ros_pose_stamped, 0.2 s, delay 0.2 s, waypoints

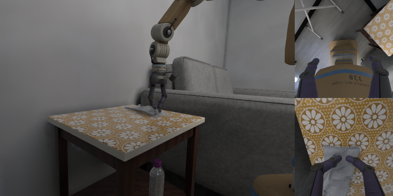R 279 -575 540, 0 0 -100, 78 62 0, 9, tips 0 -13 145, 0 12 145. L 284 -10 919, 0 0 -100, 0 -100 0, 126, tips 0 75 146, 0 -74 147. Camera 386 98 650, -9 -99 -11, -100 9 3
right_pose: {position: {x: 0.2790, y: -0.5751, z: 0.5397}, orientation: {x: -0.435, y: -0.900, z: 0.001, w: 0.000}}
right_gripper: {position: 0.0088}
right_thumb: {thumb_x: 0.0000, thumb_y: -0.0132, thumb_z: 0.1449}
right_index: {index_x: 0.0000, index_y: 0.0122, index_z: 0.1451}
left_pose: {position: {x: 0.2842, y: -0.0098, z: 0.9187}, orientation: {x: 1.000, y: 0.000, z: -0.001, w: 0.000}}
left_gripper: {position: 0.1261}
left_thumb: {thumb_x: 0.0000, thumb_y: 0.0746, thumb_z: 0.1460}
left_index: {index_x: 0.0000, index_y: -0.0740, index_z: 0.1465}

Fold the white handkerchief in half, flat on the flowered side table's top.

right_pose: {position: {x: 0.2832, y: -0.5736, z: 0.5269}, orientation: {x: -0.438, y: -0.899, z: -0.002, w: 0.002}}
right_gripper: {position: 0.0000}
right_thumb: {thumb_x: 0.0000, thumb_y: -0.0025, thumb_z: 0.1408}
right_index: {index_x: 0.0000, index_y: -0.0023, index_z: 0.1390}
left_pose: {position: {x: 0.2843, y: -0.0098, z: 0.9187}, orientation: {x: 1.000, y: 0.000, z: 0.000, w: 0.000}}
